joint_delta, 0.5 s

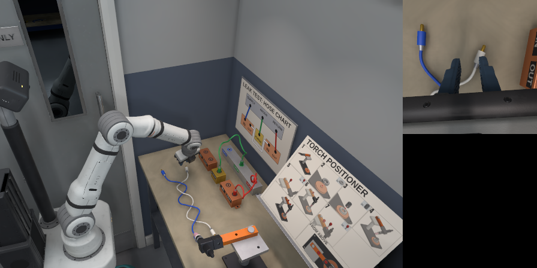R joints -18 25 102 30 53 68, 545 250 925, -6 40 -91, 94 34 9, 26. Torso joints 407. Camera 261 -825 1975, 25 74 -62, 95 -30 4

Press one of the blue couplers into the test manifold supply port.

R563463683773510299500
